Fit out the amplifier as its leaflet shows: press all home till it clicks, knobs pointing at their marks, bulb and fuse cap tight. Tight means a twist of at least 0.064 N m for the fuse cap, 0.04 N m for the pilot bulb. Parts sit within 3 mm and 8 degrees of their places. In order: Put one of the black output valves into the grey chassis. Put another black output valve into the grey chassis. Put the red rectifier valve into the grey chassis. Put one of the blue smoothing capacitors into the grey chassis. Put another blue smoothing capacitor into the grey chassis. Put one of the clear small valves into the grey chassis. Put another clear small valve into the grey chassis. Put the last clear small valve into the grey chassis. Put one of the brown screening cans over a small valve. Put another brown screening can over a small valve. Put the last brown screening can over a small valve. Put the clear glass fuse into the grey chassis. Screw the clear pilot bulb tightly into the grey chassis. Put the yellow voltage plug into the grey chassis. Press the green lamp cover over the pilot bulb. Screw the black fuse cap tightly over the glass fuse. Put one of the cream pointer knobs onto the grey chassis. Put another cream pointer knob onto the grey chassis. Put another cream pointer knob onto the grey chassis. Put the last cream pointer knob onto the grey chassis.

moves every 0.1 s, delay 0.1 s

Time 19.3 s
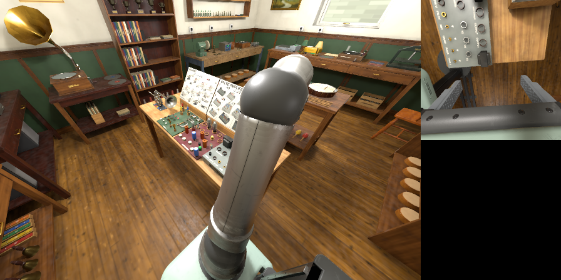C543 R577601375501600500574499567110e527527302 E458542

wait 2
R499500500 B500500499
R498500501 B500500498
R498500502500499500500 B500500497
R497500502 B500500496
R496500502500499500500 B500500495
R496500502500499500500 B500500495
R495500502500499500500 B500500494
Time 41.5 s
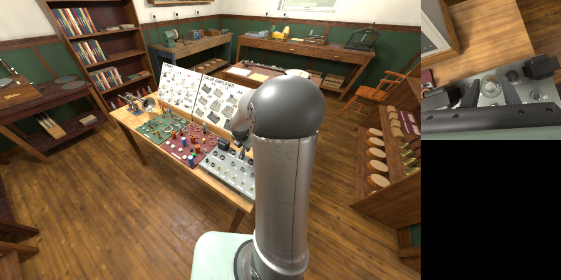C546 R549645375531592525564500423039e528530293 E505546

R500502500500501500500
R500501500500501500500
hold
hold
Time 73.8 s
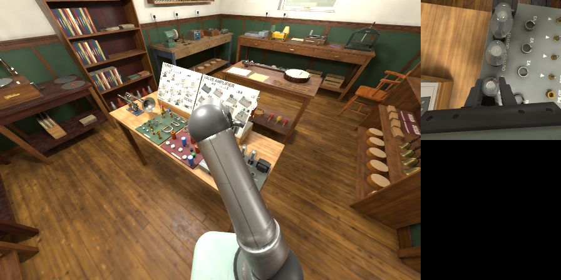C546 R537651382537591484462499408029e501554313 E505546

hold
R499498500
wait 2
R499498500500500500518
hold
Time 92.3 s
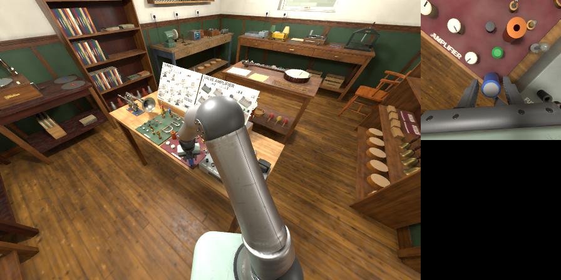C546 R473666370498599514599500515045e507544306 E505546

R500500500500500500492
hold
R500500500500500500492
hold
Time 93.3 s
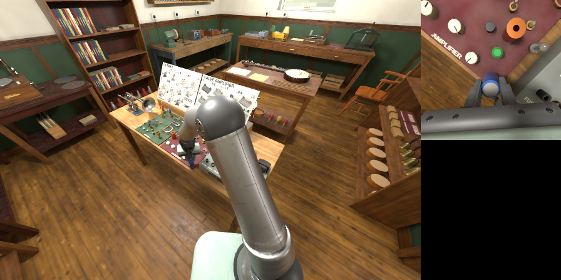C546 R473665370498599514599500515030e507544305 E505546

R502475499
R504469499500499500500
R510469498500498500500
R517474497500498499500
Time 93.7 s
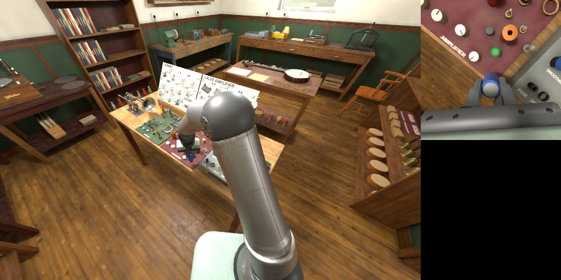C546 R474655370498599514599500516030e511539301 E505546

R526481494500497499500
R533488492500497500500
R538493492500497500500
R541496492500496500500
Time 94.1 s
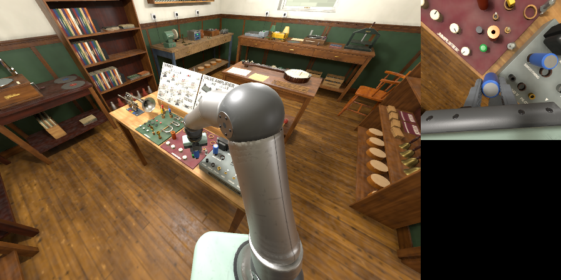C546 R485646368498599514598499520030e519533294 E505546

R541497495500496500500
R540498500500497500500
R538501507500497500500
R535504511500496499500
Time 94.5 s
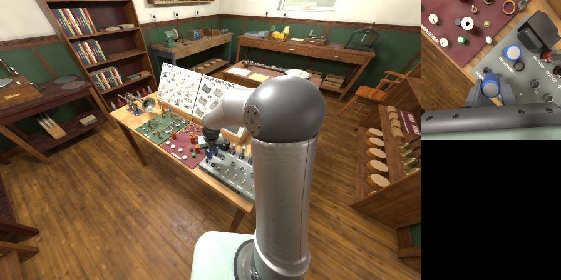C546 R503644366497599514597499525030e528529291 E505546

R530508514500497499500
R523510515500498500500
R515511511
R508510507
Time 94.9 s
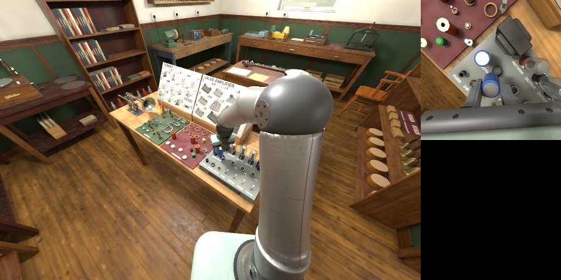C546 R516647372497599514595499530030e532530295 E505546

R503507504
R502504503
R501502501
hold
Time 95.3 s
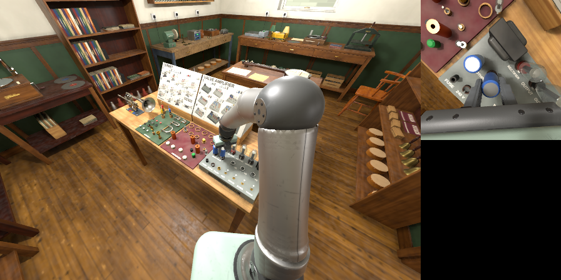C546 R519651374496599514595499530030e533532299 E505546

hold
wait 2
R500500500500499500500
R500501499
R501502499
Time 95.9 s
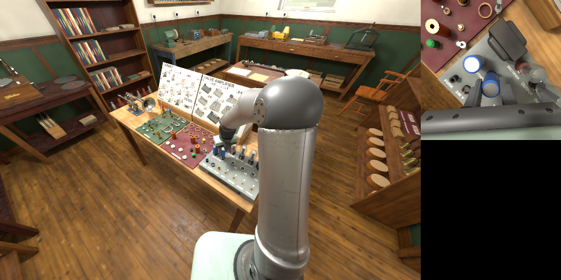C546 R519651374496599514595499530030e533532299 E505546

R501503500499500500500
R501504500499499500500
R500504500
R500505499
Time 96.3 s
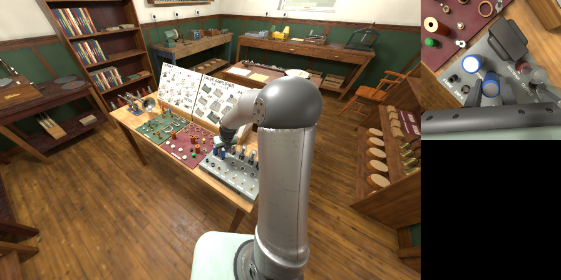C546 R519652374496599513595499531030e533533300 E505546

R500506500
R500507500
R500508500
R500509500
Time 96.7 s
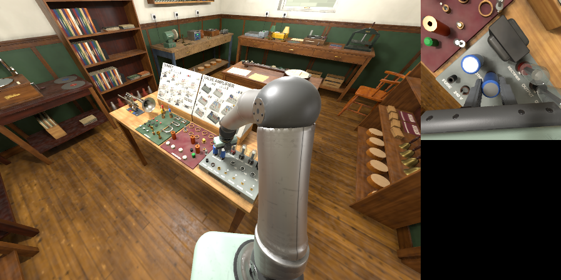C546 R519653374496599513595499531030e533533301 E505546

R500510500
R499508500
R499508500
hold
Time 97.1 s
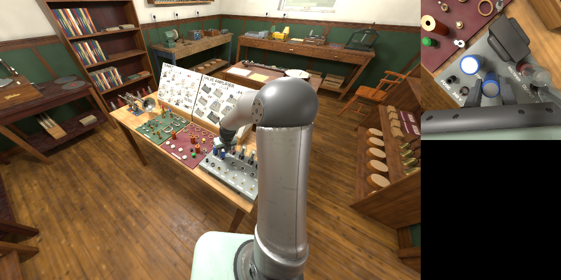C546 R519654374496599514595499531030e533534301 E505546

R500508500
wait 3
R500506500
R500505500
R500503500
R500501500
R500499500
R500498500
hold
hold
R500498500500500500514
R500498500500500500510
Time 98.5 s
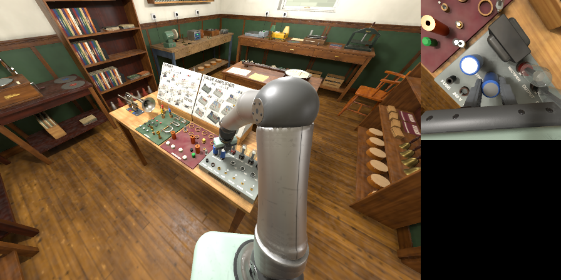C546 R519654374496599513595499532030e533533301 E505546

hold
hold
R500499499
R500496499
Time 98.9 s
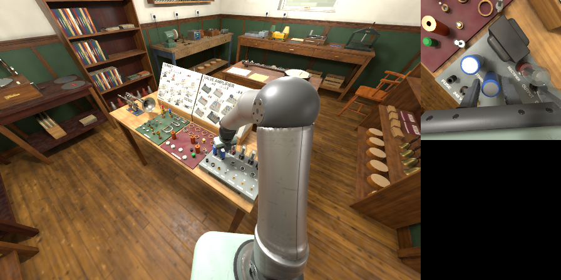C546 R519654374496599513595499531040e533533301 E505546

R500491500
R500486500
R499483501500499500500
R495483503499496499500
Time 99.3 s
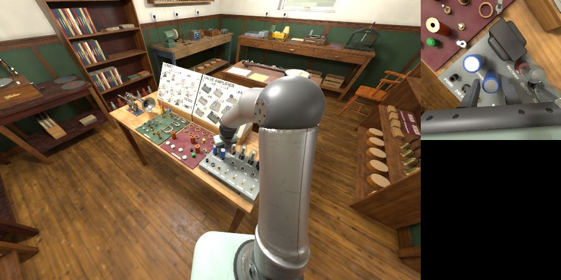C546 R519650374496599513595499532040e534532298 E505546

R490486506498493499500
R485491509498489499500
R482495512497486498500
R479498513497484498500
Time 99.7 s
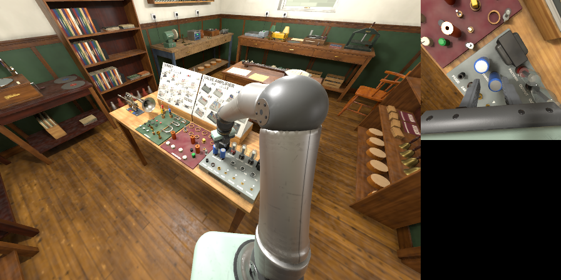C546 R515643376496599511591499542040e533532298 E505546

R477500513497483498500
R478501513497483498500
R479504513497484498500
R480509512497485498500
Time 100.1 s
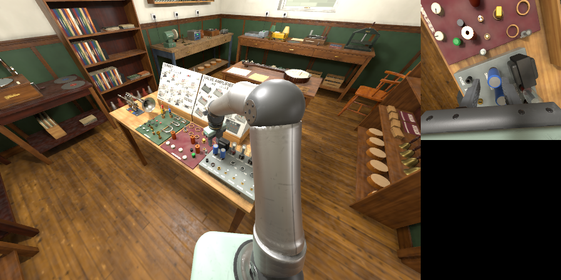C546 R505643382498600505577499563040e530537305 E505546

R481515511498486498500
R484521509499489499500e487517517
R489524507499493499500e489516515
R492524504499496499500
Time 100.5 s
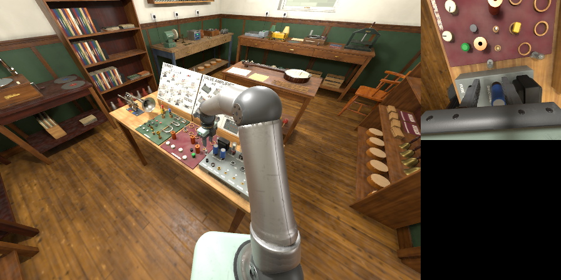C546 R497649387500600501563499578040e526544313 E505546

R496522503500498500500
R498520501
R500520500
R500520499
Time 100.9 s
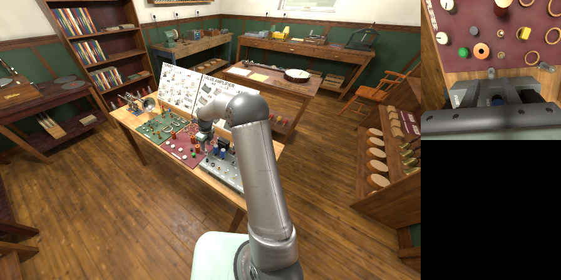C546 R495659388500600500559499581040e523549319 E505546

R500518499
R501515500
R501512500
R500508500
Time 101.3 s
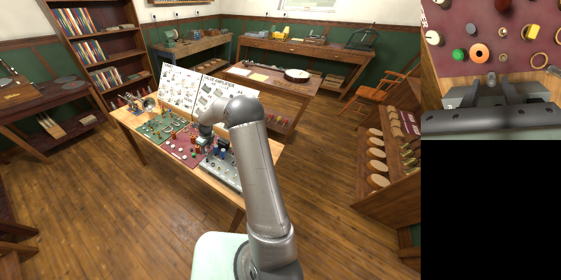C546 R495667388500600500559499580040e522552322 E505546

R499504500
hold
hold
R500500500
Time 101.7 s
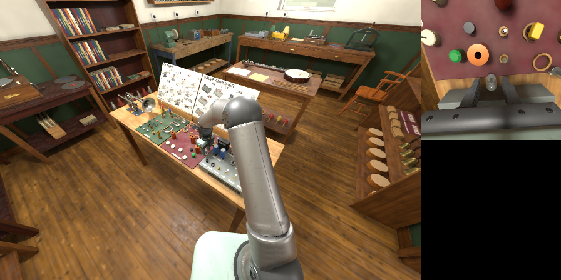C546 R495669388500600501559499580040e522553323 E505546

hold
R500500500500500500493
hold
R500500500500500500493
hold
R500500500500500500493
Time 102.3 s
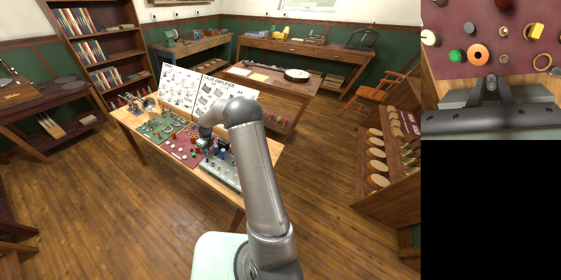C546 R495669388500600501559499580026e522553323 E505546

hold
R500500500500500500493
hold
hold
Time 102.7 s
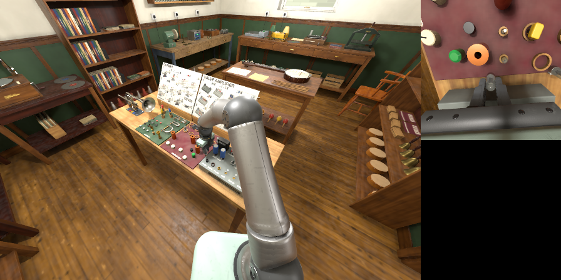C546 R495669388500600501559499580017e522553323 E505546

hold
R500500500500500500493
R500500500500500500504
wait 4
R500498500
R500494500
R500487499
R499481498
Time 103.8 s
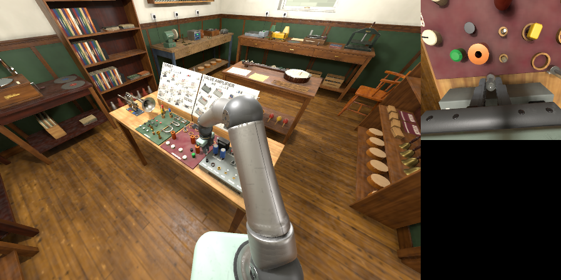C546 R495668388500600500559499580017e522553322 E505546

R497474494500501499500
R496469489500503499500
R496468483500507500500
R497471479500510500500
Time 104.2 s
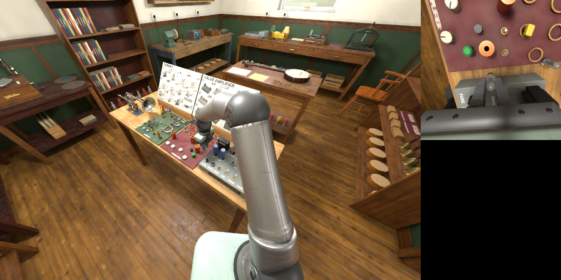C546 R493655384501600501562499578017e523547316 E505546

R503479477500513499500
R509488477499516499500
R516495479499517500500
R521498481500518500500
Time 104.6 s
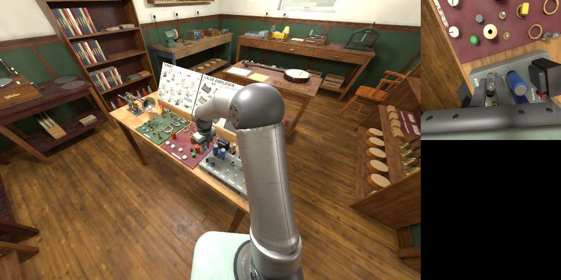C546 R496648374502600501578498563017e523538306 E505546

R523499483500518500500
R524499483500518500500
R525499483500518500500
R525499482500517500500
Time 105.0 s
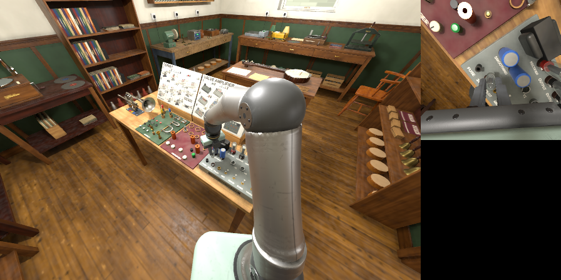C546 R506647366502600501592498539017e527533298 E505546

R525501484499517500500
R527502485499518500500
R529501487500518500500
R530501488500518500500
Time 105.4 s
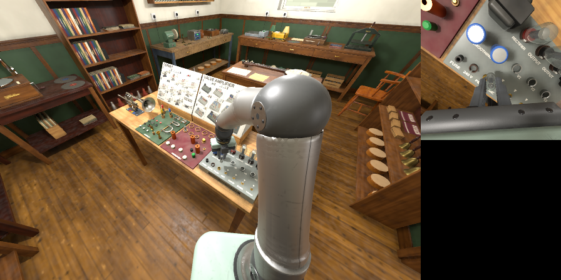C546 R518647359501600500599499513017e530529293 E505546

R530502489500518500500
R531503490500518500500
R531503492500517500500
R531504494500516500500
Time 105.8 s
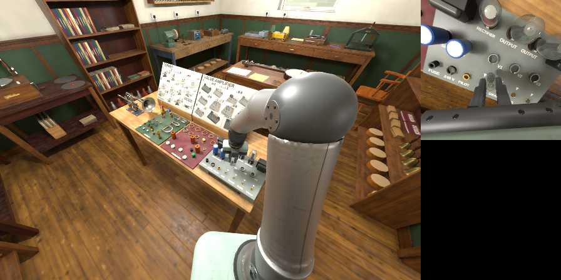C546 R532648355501600500599499485017e534527289 E505546

R528506496500515499500
R523507498500512499500
R517509500499508500500
R511509501500505500500
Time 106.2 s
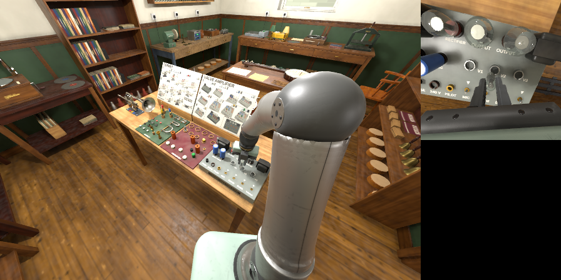C546 R543651353501600499594499465017e537527290 E505546

R505507501
R501504501
R500502501
R500501500
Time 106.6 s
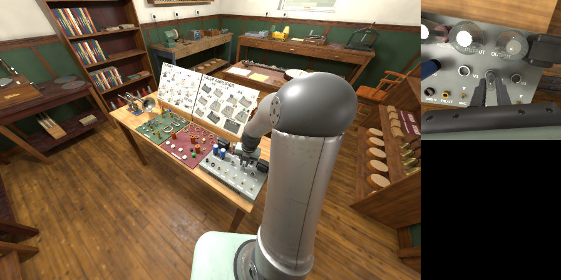C546 R545654354501600499592499462017e537529292 E505546

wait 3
R500501500
R500502500
R500502500
R500503500
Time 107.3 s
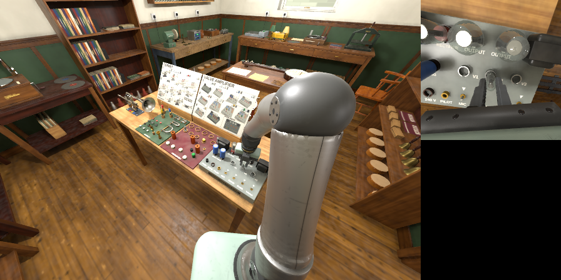C546 R545654354501600499593499462017e537529293 E505546

R500504500
R500505500
R500505500
R500506500
